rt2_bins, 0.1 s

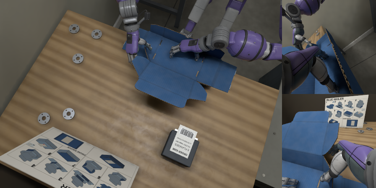R 555 -169 864, -11 56 -82, 99 5 -10, 80, tips 15 0 125, 21 94 126, 4 94 126, -12 95 122. L 435 -19 814, 16 1 -99, -18 98 -2, 96, tips 15 12 122, 21 -106 124, 4 -107 125, -13 -107 122. Base. Camera 963 47 1792, -25 -15 -96, -49 87 -1

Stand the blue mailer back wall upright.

0 128 128 128 128 128 128 43 128 128 128 128 128 128 128 128 128 128 128 128 128 128 126 128 128 128 21 128 128 128 128 128 128 128 128 128 128 128 128 128 128 128
